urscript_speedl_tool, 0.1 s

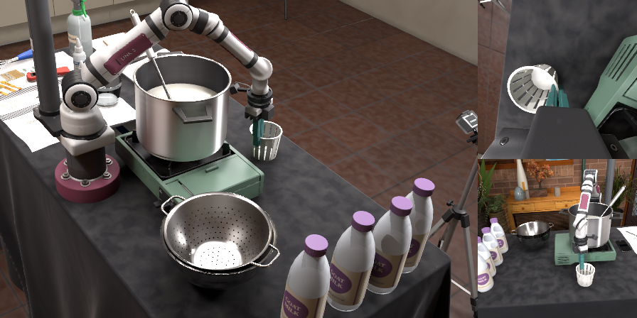R 126 974 1422, 6 100 8, -60 10 -79, 1. Camera 1044, 4 59 81, 100 -7 0

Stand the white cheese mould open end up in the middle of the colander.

speedl(in_tool([0.009, 0.001, -0.120, 0.00, 0.00, 0.00]), a=5)
rq_move(255)
